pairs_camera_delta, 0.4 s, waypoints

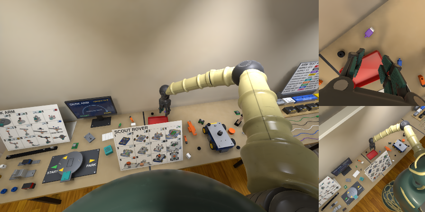R 43 50 1059, 0 68 73, 77 47 -43, 50. Base. Camera 1670, 0 -67 -74

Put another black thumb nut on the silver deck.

position x=-75 y=-14 z=+26 rotation rx=+0.2 ry=-23.4 rz=-25.4 | base forward=+0 left=+0 turn_left=+0.0
